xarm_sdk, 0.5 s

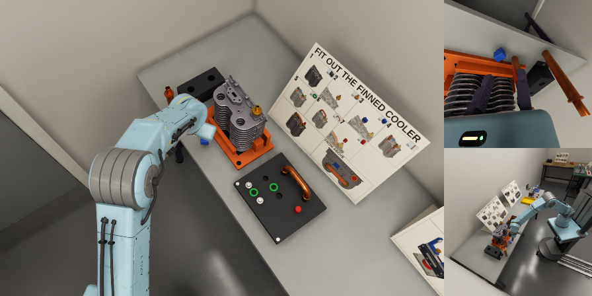R 676 104 126, 22 13 -97, 2 99 14, 42. Base. Camera 233 -139 1081, 40 12 -91, 30 -95 0
arm.set_servo_cartesian([675.7, 103.9, 125.9, 171.6, 12.4, 177.1])
arm.set_gripper_position(501)
base.move(0.0, 0.0, 0.0)

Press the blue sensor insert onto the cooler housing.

arm.set_servo_cartesian([696.1, 86.6, 62.8, 179.7, 20.2, 195.9])
base.move(0.1, 0.0, 0.0)
